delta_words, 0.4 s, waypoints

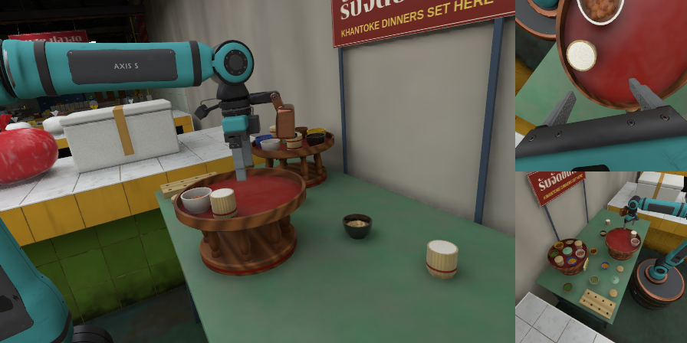R -56 206 664, 0 100 0, 10 0 99, 98. Base. Camera 465, -4 31 95, 99 13 0

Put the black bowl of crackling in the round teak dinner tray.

R right 160 down 36 away 47 tipaway 0 B500500500
